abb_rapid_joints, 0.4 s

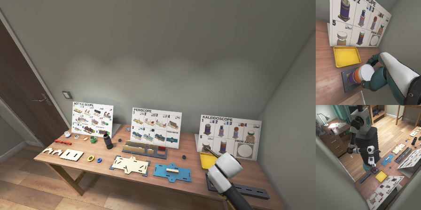R joints -18 35 127 -4 -97 80, 307 -422 955, 0 0 -100, 41 -91 0, 48, tips 15 14 124, 24 77 125, 6 77 125, -10 43 56, -22 42 51. Torso joints 449. Base. Camera 77 -20 1573, 83 -15 -53, -18 -98 0
MoveAbsJ [-18.5,35.2,126.7,-3.6,-97.3,79.6], vmax, fine, tool0;
g_MoveTo 48.1;
Set_thumb [14.6,14.1,124.2];
Set_index [23.9,77.3,125.3];
Set_middle [6.2,77.1,125.2];
Set_ring [-10.0,43.0,55.8];
Set_little [-22.1,42.0,50.8];
Set_torso [448.6];
Set_base [0.0,0.0,0.0];

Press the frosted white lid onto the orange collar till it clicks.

MoveAbsJ [-18.4,33.9,125.0,-4.4,-95.7,78.9], vmax, fine, tool0;
g_MoveTo 33.2;
Set_thumb [17.3,44.0,117.2];
Set_index [21.9,61.8,122.3];
Set_middle [6.0,61.4,121.1];
Set_ring [-10.2,43.2,55.7];
Set_little [-21.7,42.0,50.7];
Set_base [0.2,0.0,0.0];
